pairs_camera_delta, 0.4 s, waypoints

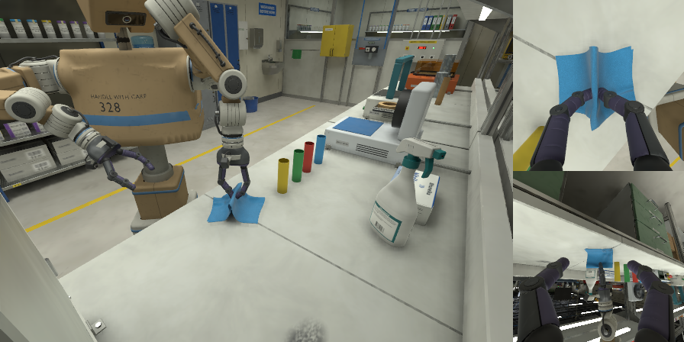R -338 13 683, 74 62 27, 11 -50 86, 89, tips 0 -53 146, 0 52 147. L -68 68 698, -2 93 37, -99 -6 12, 0, tips 0 4 146, 0 -11 147. Camera 460, -1 -87 -49

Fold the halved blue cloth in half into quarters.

R: position x=+0 y=+0 z=+0 rotation rx=+0.0 ry=+0.0 rz=+0.1 grip=-1 thumb thumb_x=+0 thumb_y=+0 thumb_z=+0 index index_x=+0 index_y=+0 index_z=+1 | L: position x=+4 y=-34 z=-42 rotation rx=+0.4 ry=+0.1 rz=+0.1 thumb thumb_x=+0 thumb_y=-33 thumb_z=-25 index index_x=+0 index_y=+45 index_z=-35
